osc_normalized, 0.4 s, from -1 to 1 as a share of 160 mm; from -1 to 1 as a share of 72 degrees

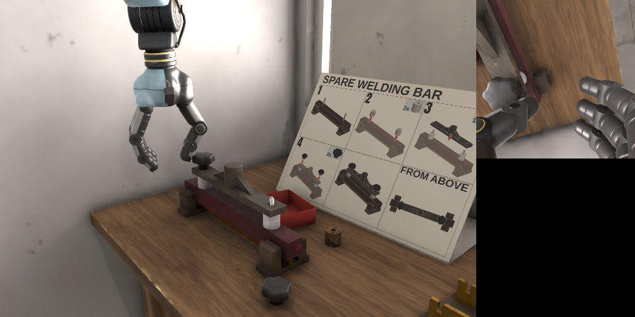R 790 -328 142, 1 -1 -100, -15 99 -1, 46, tips 0 -33 175, 30 36 178, 0 37 178, -30 36 178. Camera -70 -401 426, 94 -7 -33, -9 -100 -3

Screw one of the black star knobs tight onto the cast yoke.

[0.010, -0.267, -0.006, 0.002, 0.004, 0.156, 0.32, 0.000, -0.021, 0.003, 0.000, 0.000, 0.000, 0.000, 0.000, 0.000, 0.000, 0.000, 0.000]
